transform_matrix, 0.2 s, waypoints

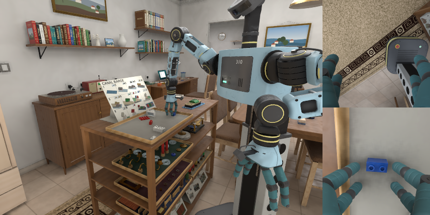R 217 -500 27, 0 0 -100, 69 72 -1, 48, tips 19 -32 131, 19 32 131, -19 32 131, -19 -32 131. L 282 344 69, 0 0 -100, 0 -100 0, 112, tips 19 66 131, 19 -66 131, -19 -66 131, -19 66 131. Base. Camera 663 667 421, -29 -92 -27, -95 31 -2
right matrix: -0.724 0.690 -0.005 0.217 0.690 0.724 -0.005 -0.500 0.000 -0.007 -1.000 0.027; gripper: 0.048; thumb: 0.019 -0.032 0.131; index: 0.019 0.032 0.131; middle: -0.019 0.032 0.131; ring: -0.019 -0.032 0.131
left matrix: 1.000 0.001 0.000 0.282 0.001 -1.000 0.002 0.344 0.000 -0.002 -1.000 0.069; gripper: 0.112; thumb: 0.019 0.066 0.131; index: 0.019 -0.066 0.131; middle: -0.019 -0.066 0.131; ring: -0.019 0.066 0.131
base: 0.000 0.000 0.000

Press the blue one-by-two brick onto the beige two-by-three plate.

right matrix: -0.661 0.750 -0.004 0.217 0.750 0.661 -0.003 -0.502 0.000 -0.005 -1.000 0.023; gripper: 0.049; index: 0.019 0.033 0.131
left matrix: 1.000 0.000 -0.001 0.282 0.000 -1.000 0.000 0.343 -0.001 0.000 -1.000 0.069
base: 0.000 0.000 0.001
